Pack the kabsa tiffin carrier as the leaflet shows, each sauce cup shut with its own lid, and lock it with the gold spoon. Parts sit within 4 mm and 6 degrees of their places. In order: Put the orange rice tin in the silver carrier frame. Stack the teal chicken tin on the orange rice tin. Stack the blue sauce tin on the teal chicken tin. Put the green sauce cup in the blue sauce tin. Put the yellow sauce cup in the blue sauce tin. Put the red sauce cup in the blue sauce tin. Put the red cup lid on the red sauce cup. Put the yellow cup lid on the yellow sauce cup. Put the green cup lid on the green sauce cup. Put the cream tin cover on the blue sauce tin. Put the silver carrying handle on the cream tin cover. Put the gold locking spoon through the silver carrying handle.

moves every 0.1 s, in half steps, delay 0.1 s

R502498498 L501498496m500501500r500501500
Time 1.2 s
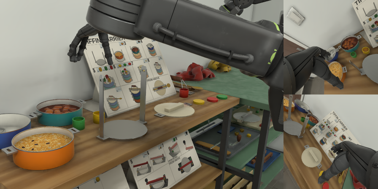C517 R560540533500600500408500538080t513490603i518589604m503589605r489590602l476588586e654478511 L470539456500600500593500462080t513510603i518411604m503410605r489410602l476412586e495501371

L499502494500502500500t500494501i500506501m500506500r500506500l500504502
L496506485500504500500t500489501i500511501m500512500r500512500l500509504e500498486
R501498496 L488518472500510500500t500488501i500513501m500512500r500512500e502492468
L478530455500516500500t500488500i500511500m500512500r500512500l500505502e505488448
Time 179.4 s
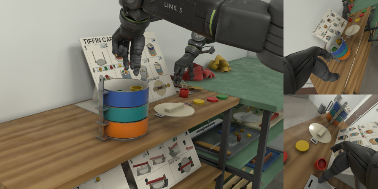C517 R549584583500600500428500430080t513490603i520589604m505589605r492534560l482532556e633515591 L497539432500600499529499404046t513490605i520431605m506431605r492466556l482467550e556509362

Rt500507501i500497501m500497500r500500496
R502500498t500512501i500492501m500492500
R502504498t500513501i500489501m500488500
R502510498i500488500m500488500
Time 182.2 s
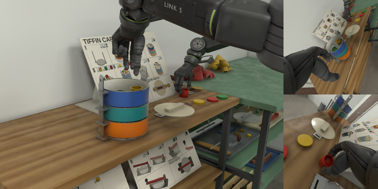C517 R549594582500600500428500431042t513512604i520567605m505567605r492534555l482533550e632522589 L497539432500600499529499404046t513490605i520431605m506431605r492466556l482467550e556509362

Rt500504500i500495500m500495500
Rt500499500i501500500m500499500
Rt500506499i500498499m500498499r500500499l500500499
Rt501512498i499496499m500496498r500500497l500500498
Rt501516497i499493499m500494498
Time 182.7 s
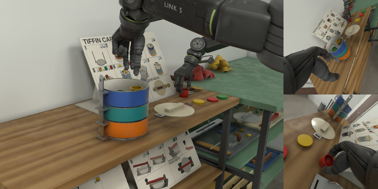C517 R549594582500600500428500431035t513514604i520562605m505562605r492534555l482533550e632522589 L497539432500600500529499404046t513490605i520431605m506431605r492466556l482467550e556509362

Rm500493498l501500498
Rt501515497i499492499m500492498r500500498l501501498
Rr500500498
Rr500500498l500500498
Rr500500498l500500498
hold
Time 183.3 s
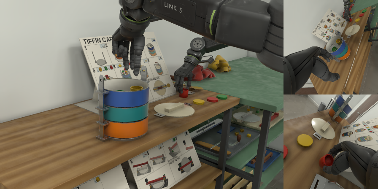C517 R549594582500600500428500431033t513516604i520562605m505562605r492534551l482534546e632522589 L497539432500600499529499404046t513490605i520431605m506431605r492466556l482467550e556509362

Rt500515497r500500498l500500498
hold
hold
R500500500r500501499l500501499
hold
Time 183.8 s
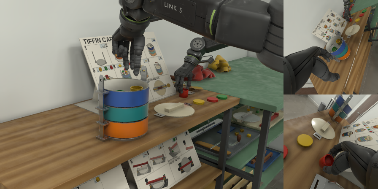C517 R549594582500600500428500431033t513516604i520561605m505562605r492534549l482533544e632522589 L497539432500600499529499404046t513490605i520431605m506431605r492466556l482467550e556509362

hold
hold
R502496498t501515497r500501499l500501499
R502492498
R504486499
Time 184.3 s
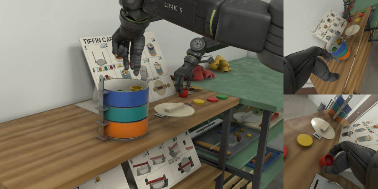C517 R549594583500600500428500431033t512516604i520561605m505562605r492535548l482535543e631522589 L497539432500600500529499404046t513490605i520431605m506431605r492466556l482467550e556509362

R504480499
R504476499
R502474498
R502474500
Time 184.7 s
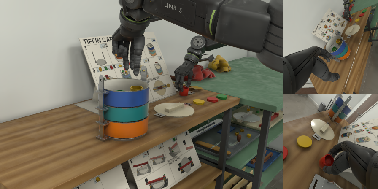C517 R549592582500600500428500431033t512516604i520561605m505562605r492535547l482535542e632520590 L497539432500600499529499404046t513490605i520431605m506431605r492466556l482467550e556509362

R500474500
R500478500
R502484500
hold
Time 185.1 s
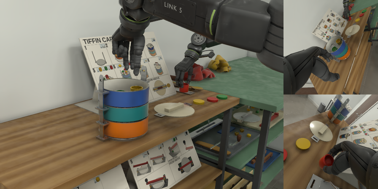C517 R549588583500600500428500431033t512516604i520561605m505562605r492535547l482535542e633518591 L497539432500600499529499404046t513490605i520431605m506431605r492466556l482467550e556509362

hold
hold
R501494496
R501488494
R499478490498498500500
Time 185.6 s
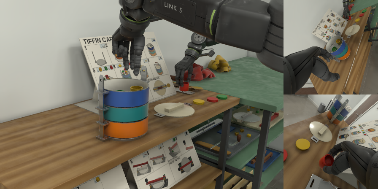C517 R549587583500600500428500431033t512516604i520561605m505562605r492535547l482535542e633517591 L497539432500600499529499404046t513490605i520431605m506431605r492466556l482467550e556509362

R498466486
R495452481498498498500
R493442479498498498500
R490436470497498495500
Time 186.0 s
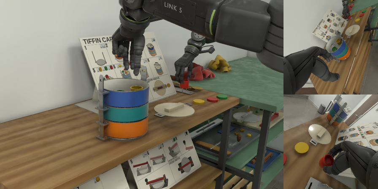C517 R549582581501600499428500430033t512516604i520561605m505562605r492535547l482535542e633515591 L497539432500600499529499404046t513490605i520431605m506431605r492466556l482467550e556509362

R485434462
R476438452496498497500e479494503
R469444447498496500500
R462456440
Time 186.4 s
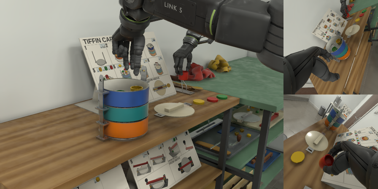C517 R547573576502600498429500430033t512516604i520561605m505562605r492535547l482535542e632513592 L497539432500600499529499404046t513490605i520431605m506431605r492466556l482467550e556509362

R458466438500496500500
R455470435500496500500
R453470435500494500500
R451468432
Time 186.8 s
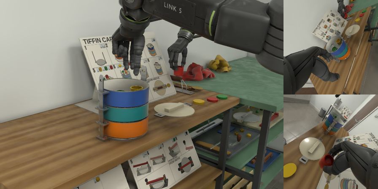C517 R539565565503600498431501428033t512516604i520561605m505562605r492535547l482535542e626516591 L497539432500600499529499404046t513490605i520431605m506431605r492466556l482467550e556510362

R449470430500496502500
R447470430500496502500
R447472432500496502500
R449472434500496500500
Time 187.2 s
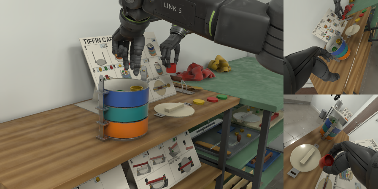C517 R531561555503600498433501426033t512516604i520561605m505562605r492535547l482535542e615521588 L497539432500600499529499404046t513490605i520431605m506431605r492466556l482467550e556510362

R453474435500496500500
R452474437500496500500e432502468
R450474438500494502500e431490470
R449476434
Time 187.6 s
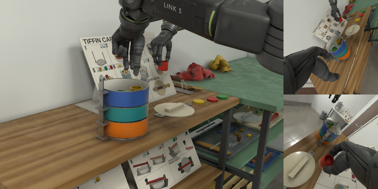C517 R521556543504600498435501424033t512516604i520561605m505562605r492535547l482535542e604523583 L497539432500600499529499404046t513490605i520431605m506431605r492466556l482467550e556510362

R447478432500494502500
R449480430500494502500e429484462
R449480432500492502500
R449484434500492502500
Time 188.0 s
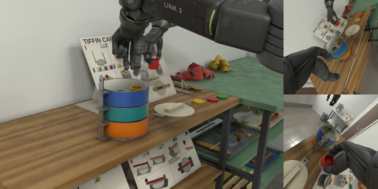C517 R512552532503600498437500422033t512516604i520561605m505562605r492535547l482535542e592522577 L497539432500600499529499404046t513490605i520431605m506431605r492466556l482467550e556510362

R449488432500492500500
R447492432500492500500e432488440
R445494430500492502500
R445494432500490502500
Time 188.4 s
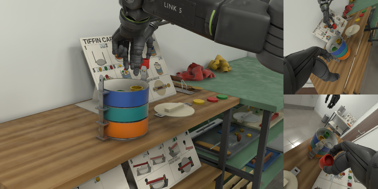C517 R503550521504600498441501419033t512516604i520561605m505562605r492535547l482535542e580520569 L497539432500600499529499404046t513490605i520431605m506431605r492466556l482467550e556509362

R445496432500490502500
R447498432500492502500
R451500431500492502500
R455506431
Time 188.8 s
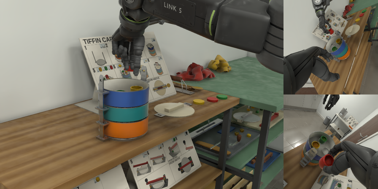C517 R493550509504600498446500416033t512516604i520561605m505562605r492535547l482535542e570517557 L497539432500600499529499404046t513490605i520431605m506431605r492466556l482467550e557509362

R459508432500494502500
R463514432
R468520437502496502500
R476532454
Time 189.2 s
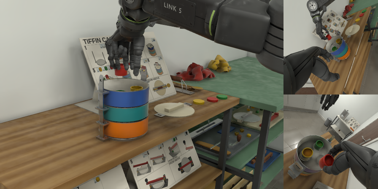C517 R485552497504600498449500414033t512516604i520561605m505562605r492535547l482535542e563515544 L497539432500600500529500404046t513490605i520431605m506431605r492466556l482467550e557509362

R486544474
R493548491
R498546498 L504498503
R502534500
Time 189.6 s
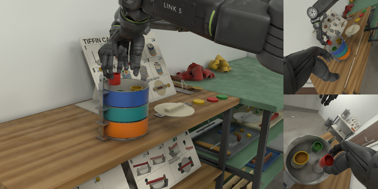C517 R481558491504600499450501413033t512516604i520561605m505562605r492535547l482535542e560516534 L497539432500600500529500404046t513490605i520431605m506431605r492466556l482467550e557509362

R504524501
hold
R504504501
Rt502515497i500493498m499493498r499501500
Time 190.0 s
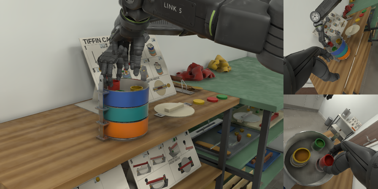C517 R481563491503600499450500413033t512516604i520561605m505562605r492535547l482535542e560518533 L497539432500600500529500404046t513490605i520431605m506431605r492466556l482467550e557509362

hold
hold
hold
hold
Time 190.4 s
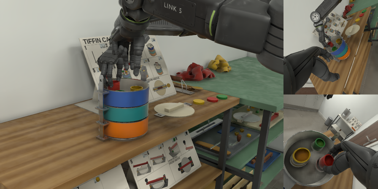C517 R480563491503600499450500413033t513516604i520561605m504562605r491536547l482535542e560518533 L497539432500600500529500404046t513490605i520431605m506431605r492466556l482467550e557509362

R506498503
R507498505
hold
hold
hold
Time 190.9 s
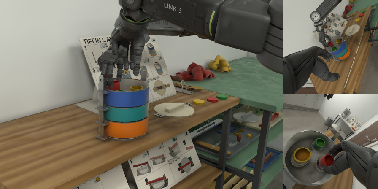C517 R481563491503600499450500413033t513516604i520561605m504562605r491536547l481535542e560518533 L497539432500600500529500404046t513490605i520431605m506431605r492466556l482467550e557509362

R504496501
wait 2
R504498501
R506500499500500502500
R506502499501500504500
R508502499
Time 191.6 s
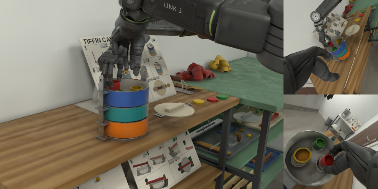C517 R481563491503600499450500413033t513516604i520561605m504562605r491536547l481535542e560518533 L497539432500600500529500404046t513490605i520431605m506431605r492466556l482467550e557509362

R508502501501500504500
R508502503501500504500
R506504503
R506506503
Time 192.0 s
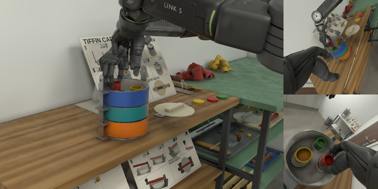C517 R481564491500600500450500413033t513516604i520561605m504562605r491536547l481535542e561519535 L497539432500600500529500404046t513490605i520431605m506431605r492466556l482467550e557509362

R504506501
R504504501t500515497i499493499
R504502501
R504502501
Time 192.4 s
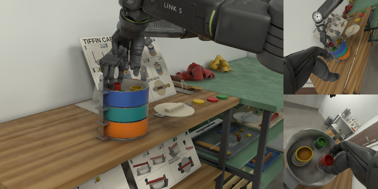C517 R481565491500600500450500413033t513516604i520561605m504562605r491536547l481535542e562520535 L497539432500600500529500404046t513490605i520431605m506431605r492466556l482467550e557509362

hold
hold
hold
hold
R506500501
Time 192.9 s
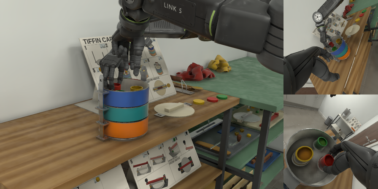C517 R481566491500600500450500413033t512516604i520561605m504562605r491536547l481535542e562520535 L497539432500600500529500404046t513490605i520431605m506431605r492466556l482467550e557509362

R506502503
R506504503
hold
R506502503
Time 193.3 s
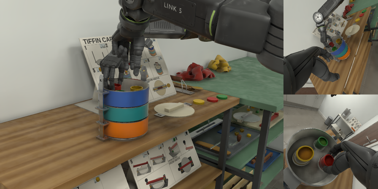C517 R482566491500600500450500413033t512516604i520561605m504562605r491536547l481535542e562521535 L497539432500600500529500404046t513490605i520431605m506431605r492466556l482467550e557509362

hold
hold
hold
Rt501508499i500497499m500496499
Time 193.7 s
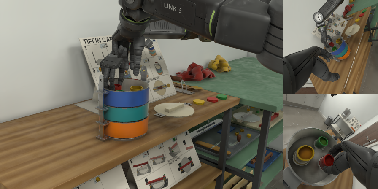C517 R482567491500600500450500413033t512516604i520561605m504562605r491536547l481535542e562521536 L497539432500600500529500404046t513490605i520431605m506431605r492466556l482467550e557509362

Rt501500500i500499500m500499500
Rt500499500i500501500m500501500
Rt500498500i500502500m500502500
Rt500498500i500502500m500502500
Rt500497500i500503500m500503500
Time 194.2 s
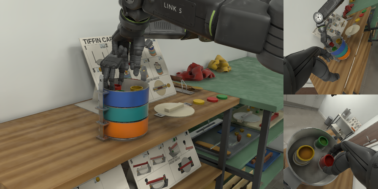C517 R482567491500600500450500413036t512514604i520562605m504563605r491536547l481535542e562521536 L497539432500600500529500404046t513490605i520431605m506431605r492466556l482467550e557509362

Rt500496500i500505500m500504500r500498502l500499503
Rm501504500r500499503l500499502
Rr500498506l501498505
Rl501498503
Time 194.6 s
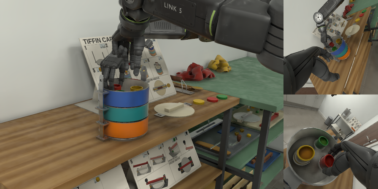C517 R482567491500600500450500413044t512510604i520567605m504568605r491535549l481535544e562521536 L497539432500600500529500404046t513490605i520431605m506431605r492466556l482467550e557509362

Rt501500500r500500503l501499504
Rr500500502l500500503
Rl500500501
Rr500500502l500500501
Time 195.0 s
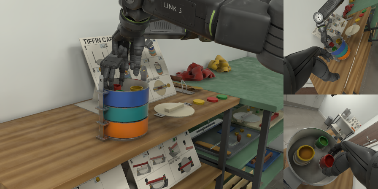C517 R482567491500600500450500413046t513510604i520568605m505569605r491534554l482533549e562521536 L497539432500600500529500404046t513490605i520431605m506431605r492466556l482467550e557509362

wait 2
R504492501
R504482501
R504466501
R506452501e492474511
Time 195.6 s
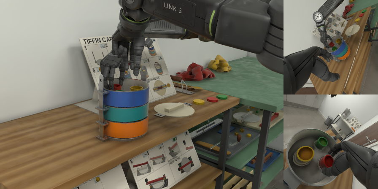C517 R482565491500600500450500413046t513510604i520568605m505569605r491534555l482533550e562521536 L497539432500600500529500404046t513490605i520431605m506431605r492466556l482467550e557509362

R509440509
R515436520
R528446542500502500500
R542464560500504500500
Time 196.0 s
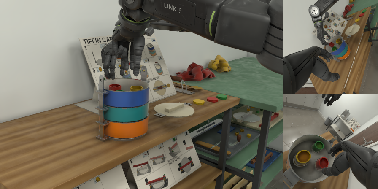C517 R483557492500600500450500413046t513510604i520568605m505569605r491534555l482533550e562517540 L497539432500600500529500404046t513490605i520431605m506431605r492466556l482467550e557509362

R552482574
R560494579498504498500
R564500580498504498500
R568502578500506498500
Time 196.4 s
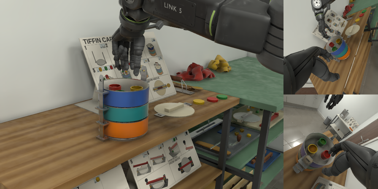C517 R491552504499600500448500415046t513510604i520568605m505569605r491534555l482533550e568518553 L497539432500600500529500404046t513490605i520431605m506431605r492466556l482467550e557509362

R572508577
R575514573500504498500
R575518569498504498500
R576522565498504498500e574506565
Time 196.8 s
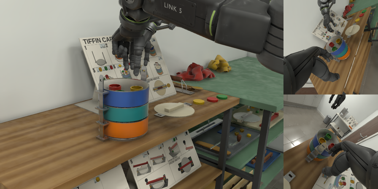C517 R503554516500600500445500416046t513510604i520568605m505569605r491534555l482533550e579521566 L497539432500600500529500404046t513490605i520431605m506431605r492466556l482467550e557509362

R576522563500504500500
R578524560500504500500
R580526560
R581528558500504498500
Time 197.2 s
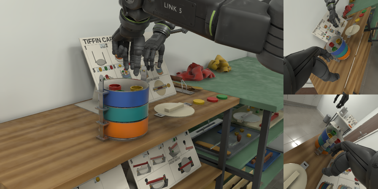C517 R515558527499600500443500418046t513510604i520568605m505569605r491534555l482533550e592522577 L497539432500600500529500404046t513490605i520431605m506431605r492466556l482467550e557510362

R581530558
R579530558500504498500
R580528560
R582526562498504498500
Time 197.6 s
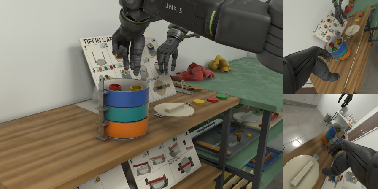C517 R527562535500600500442500419046t513510604i520568605m505569605r491534555l482533550e607521585 L497539432500600500529500404046t513490605i520431605m506431605r492466556l482467550e557510362

R582526562
R580526562500504500500
R578528562500504500500
R580530562
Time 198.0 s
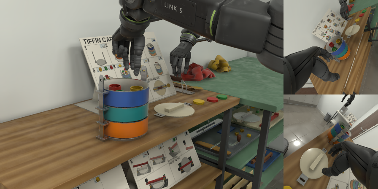C517 R542567547499600500440500420046t513510604i520568605m505569605r491534555l482533550e622515591 L497539432500600500529500404046t513490605i520431605m506431605r492466556l482467550e556510362

R578532560500504498500
R578534560500504498500
R577536553
R578536549500502500500
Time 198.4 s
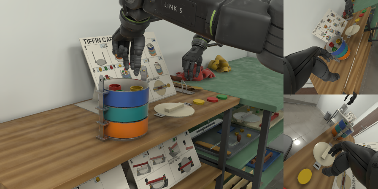C517 R555573557500600500438500422046t513510604i520568605m505569605r491534555l482533550e635506593 L497539432500600500529500404046t513490605i520431605m506431605r492466556l482467550e556510362

R576542545500502500500
R574546545
R571554542
R567558542
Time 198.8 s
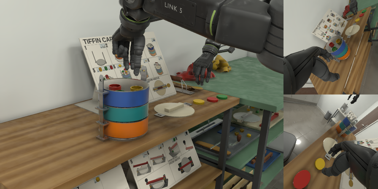C517 R566579564500600500437499422046t513510604i520568605m505569605r491534555l482533550e642498594 L497539432500600500529500404046t513490605i520431605m506431605r492466556l482467550e556510362

R558556534
R546548529
R534534519
R523522511
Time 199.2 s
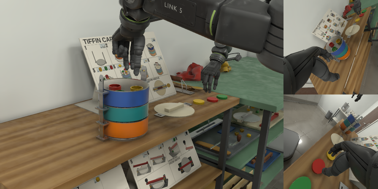C517 R577589570500600499437499422046t513510604i520568605m505569605r491534555l482533550e644496593 L497539432500600500529499404046t513490605i520431605m506431605r492466556l482467550e556510362

hold
hold
hold
hold
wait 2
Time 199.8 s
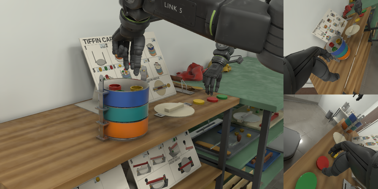C517 R579592572500600500437500422046t513510604i520568605m505569605r491534555l482533550e644496593 L497539432500600499529499404046t513490605i520431605m506431605r492466556l482467550e556510362

R501500496
R499500496
hold
hold
hold
